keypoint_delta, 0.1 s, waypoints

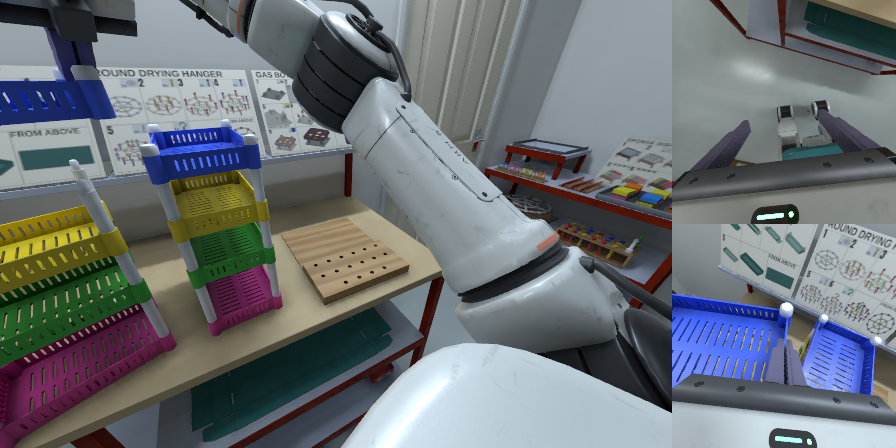R -382 16 423, -54 71 45, 64 0 77, 3. L -238 298 -48, 0 100 0, 63 0 77, 128. Base. Head -51 30. Camera 530, 0 50 87, 100 0 0

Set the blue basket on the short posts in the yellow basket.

R440559495505500508500501500 L500500500500499501500500501 B500500500 E502501
